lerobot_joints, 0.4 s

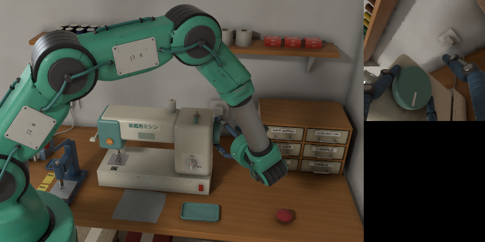R joints 16 40 34 80 87 85 29, 794 88 219, 25 96 -10, 96 -26 -5, 98. Torso joints 155. Camera -64 -799 948, 52 70 -49, 80 -60 0
{"j1.pos": 15.9, "j2.pos": 40.1, "j3.pos": 33.9, "j4.pos": 80.2, "j5.pos": 86.6, "j6.pos": 85.5, "j7.pos": 28.8, "grip.pos": 76, "t1.pos": 155.0}

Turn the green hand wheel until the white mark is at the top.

{"j1.pos": 15.5, "j2.pos": 37.5, "j3.pos": 32.5, "j4.pos": 82.2, "j5.pos": 82.5, "j6.pos": 79.0, "j7.pos": 36.4, "grip.pos": 69, "t1.pos": 155.0}
